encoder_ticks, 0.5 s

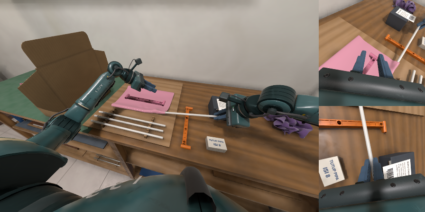R joints 95 55 -98 119 -107 57 -28, 482 -143 85, 43 32 -84, 88 6 48, 9. L joints 46 38 -26 87 -92 74 -41, 581 180 115, 36 -74 -57, -90 -44 0, 30. Torso joints 257. Base. Head 15 42. Camera 110 22 431, 72 19 -67, 26 -97 0
3129,2672,932,3407,831,2693,1730,9,2576,2483,1756,3037,999,2887,1585,30,257,0,0,2048,2219,2525

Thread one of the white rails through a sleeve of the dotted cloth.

3106,2623,939,3336,893,2669,1667,0,2575,2483,1757,3037,1000,2887,1585,30,257,0,0,2048,2219,2524
